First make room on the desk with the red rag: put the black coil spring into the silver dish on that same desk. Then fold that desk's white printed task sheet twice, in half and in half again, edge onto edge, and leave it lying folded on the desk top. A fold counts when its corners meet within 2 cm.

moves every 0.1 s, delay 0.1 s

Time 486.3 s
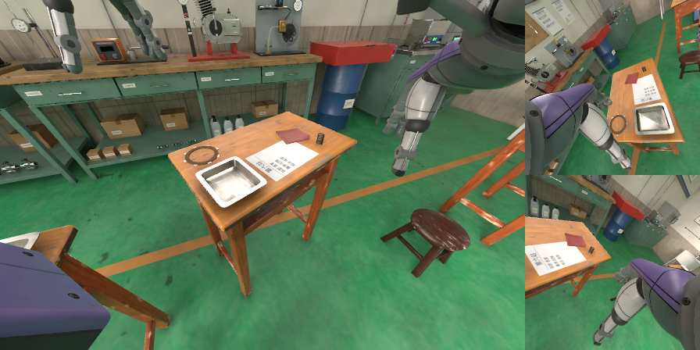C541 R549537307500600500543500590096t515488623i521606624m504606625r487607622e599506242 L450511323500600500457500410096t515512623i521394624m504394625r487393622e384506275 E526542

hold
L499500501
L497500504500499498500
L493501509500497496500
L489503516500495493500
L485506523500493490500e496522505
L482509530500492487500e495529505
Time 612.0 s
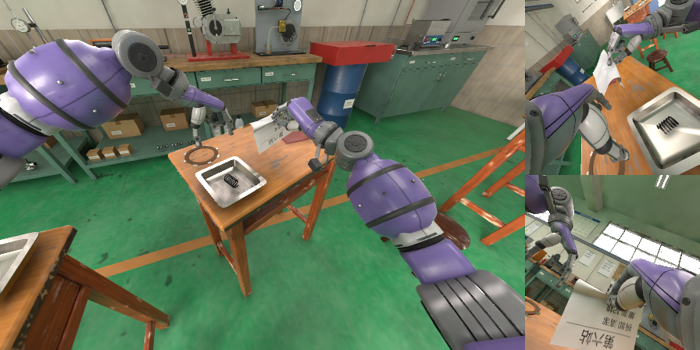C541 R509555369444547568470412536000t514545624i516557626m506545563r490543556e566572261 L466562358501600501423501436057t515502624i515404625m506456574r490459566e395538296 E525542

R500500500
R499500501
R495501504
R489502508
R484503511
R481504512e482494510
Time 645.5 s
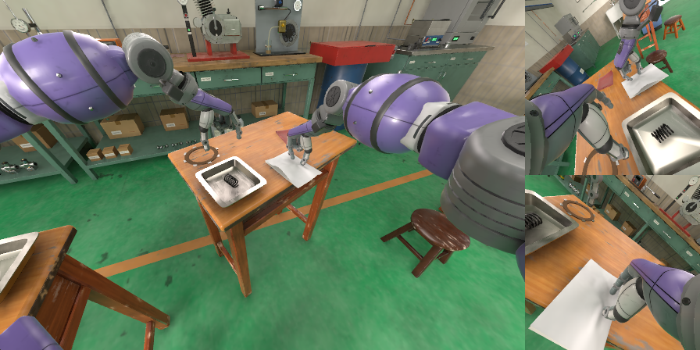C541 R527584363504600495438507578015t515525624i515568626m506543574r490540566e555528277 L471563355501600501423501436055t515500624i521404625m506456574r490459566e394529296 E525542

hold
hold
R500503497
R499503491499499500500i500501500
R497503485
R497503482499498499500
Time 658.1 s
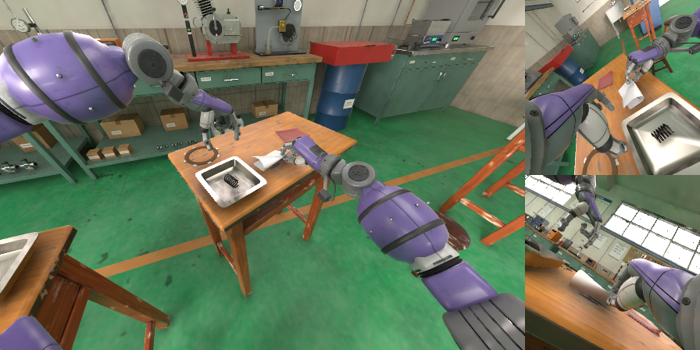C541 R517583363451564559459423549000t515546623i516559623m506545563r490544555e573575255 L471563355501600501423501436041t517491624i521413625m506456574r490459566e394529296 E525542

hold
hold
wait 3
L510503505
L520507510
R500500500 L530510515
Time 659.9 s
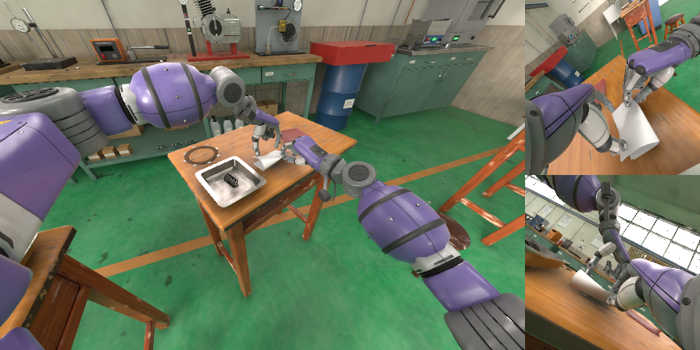C541 R516582363451564559459423549000t515546623i516559623m506545563r490544555e574575254 L502579369501600501422501438038t517490624i521416625m506456574r490459566e419532314 E525542

L501508498500496499500
L502507497500494499500
L501507497500494500500
L500507497500495500500
L500506497500496500500
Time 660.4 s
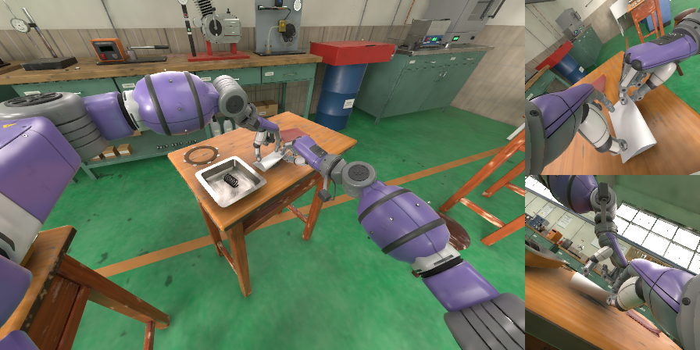C541 R516582363451564559459423549000t515546623i516559623m506545563r490544555e574575254 L502582368502600501427502431038t517489624i521416625m506456574r490459566e419534314 E525542

L500503498500497500500
hold
L500501500
hold
hold
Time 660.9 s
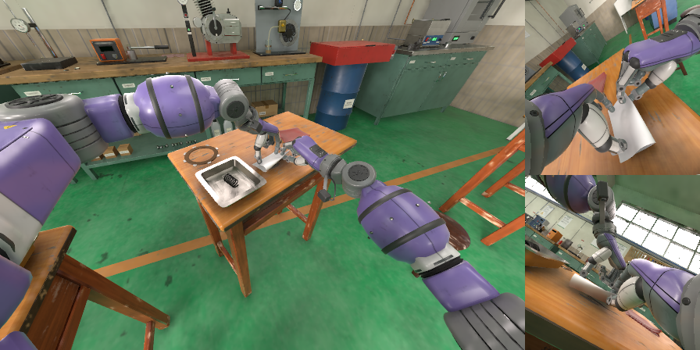C541 R516582363451564559459423549000t515546623i516559623m506545563r490544555e574575254 L502584368502600501430502429038t517489624i521416625m506456574r490459566e419534313 E525542

hold
Rt503524488i503479492m500500501r500499501 L500501500
Rt500494502i499504503m500498503r500498504 L500503500
Rt500456503i498535503m500500506r500498507 L500504500
R500499500t501448501i498546500m500499507r500500507 L500503500
R502498497t501452496r500499506 L500504500
R506504494t501452492i501521495m500500506r500499504
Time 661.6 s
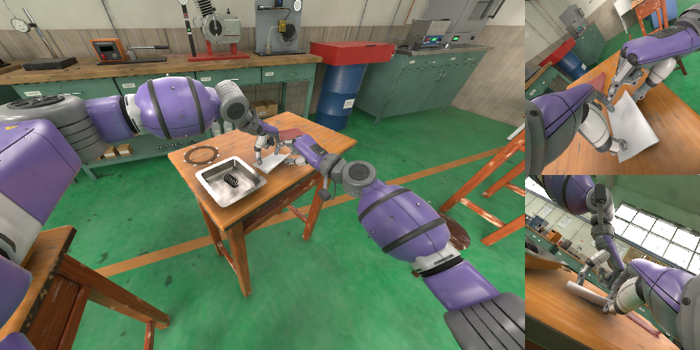C541 R516581364451563560460423549024t515527627i514587628m506544569r490542562e574575255 L503584368502600501430502429038t517489624i521415625m506456574r490459566e419535314 E525542

R510503491497500498500t502448489i501519495
R511502489495500496500t502446486i500518494
R510502486492499494500t502445482i500514494 Le500497500
R508504483489499492500t501448479e532459498
R506506479486498490500t501454479i499502499e530450500
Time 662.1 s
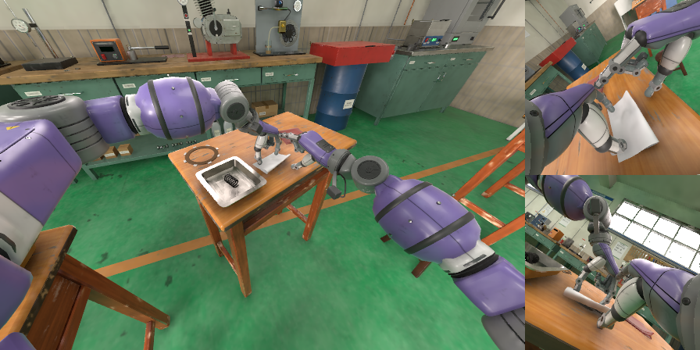C541 R520577359453568557457426552059t516503626i516611621m506544574r490541566e583568253 L503585368502600501430502429038t517489624i521415625m506456574r490459566e419534314 E525542

R502510477484497490500i499495503e522454501
R498510476483497491500t501483490i500493504e513462501
R496500478485497493500t498514508i500493503e508466502 L499504500
R496498480487497493500t498520511e504472502
R496500482488498493500t498518509e502479502
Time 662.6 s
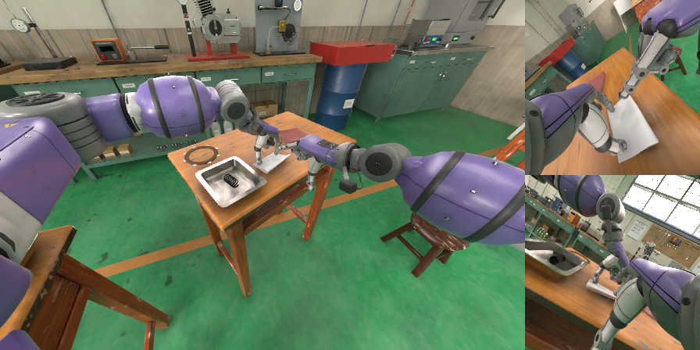C541 R520579347463586535444450566091t517469614i515607623m506544574r490541566e593545254 L503585368502600501429502429038t517489624i521416625m506456574r490459566e419534314 E525542

R497500486490499494500e500485503
R497500489492498496500e499490503
hold
R499500498498499499500
hold
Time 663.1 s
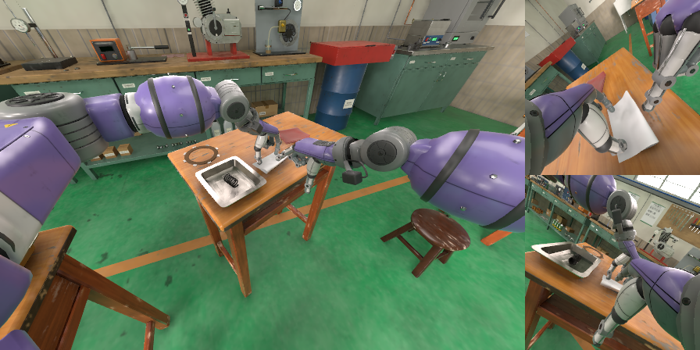C541 R519579339470593520439465571073t515487623i515605624m506544574r490541566e594538255 L503584368502600501430502429038t517489624i521416625m506456574r490459566e419534314 E525542

hold
hold
hold
R500501501
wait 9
Ri501500500m500500502
Ri502500500m499501517r500498510
Ri504501500m498520539r499507535
Ri505501500m498544545r498533552
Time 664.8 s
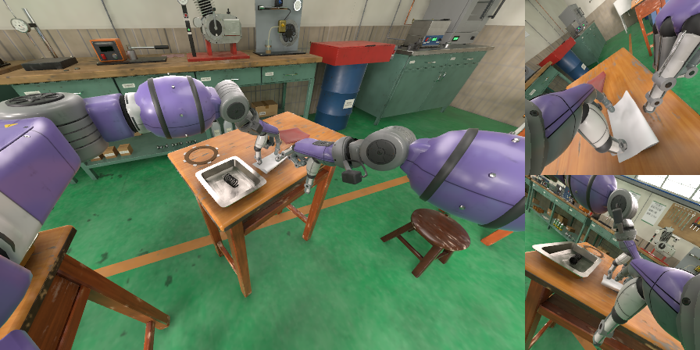C541 R519579339470594519438466571072t515487623i516605624m506543580r490540568e593538255 L503584368502600501430502429038t517489624i521416625m506456574r490459566e419534314 E525542

Rm499554531r498560542
Rm500542511r499553519
Rm500523500r499533502
Rm500509499r500515499
R501501501
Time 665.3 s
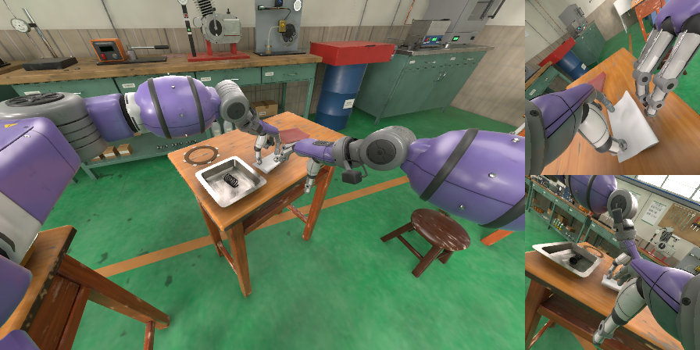C541 R519579339470594519438466571096t515488623i521606624m504603626r488599622e593538255 L503584368502600501430502429038t517489624i521416625m506456574r490459566e419534314 E525542

R502502507
R504503515
R506505522
R507507526
R506511521
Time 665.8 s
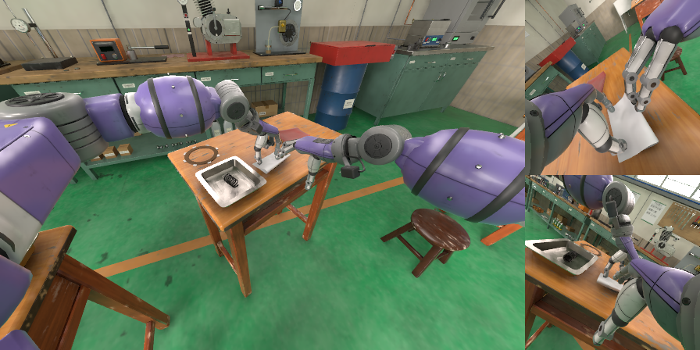C541 R521580345470594519438466571096t515488623i521606624m504606625r488607622e591540257 L503584368502600501430502429038t517489624i521416625m506456574r490459566e419534314 E525542

R504514513
R503515506
R503513502
R503510498
R505508496
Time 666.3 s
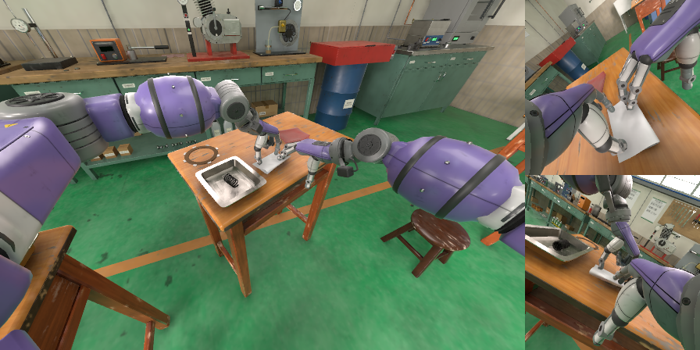C541 R523587351470594519438466571096t515488623i521606624m504606625r488607622e586546260 L502584368502600501430502429038t517489624i521416625m506456574r490459566e419534314 E525542

R505508496
R504507496
R502507497e503500497
R502510498i500499501
R502512499i500498501r500499500
